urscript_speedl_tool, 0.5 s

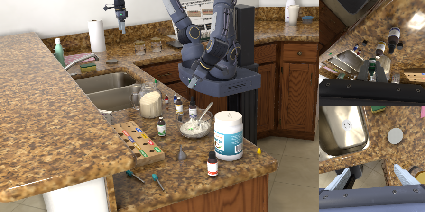R -271 492 2599, 0 100 1, -24 0 97, 110. L 100 584 1718, -47 78 41, -35 26 -90, 16. Base. Camera 732, -3 37 93, 100 7 0

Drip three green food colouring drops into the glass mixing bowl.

speedl(in_tool([0.000, 0.001, 0.000, 0.00, 0.00, 0.00]), a=5) # right
rq_move(0) # right
speedl(in_tool([0.060, -0.030, 0.110, -0.38, -0.61, 0.28]), a=5) # left
rq_move(226) # left
set_base([0.000, 0.000, 0.000])
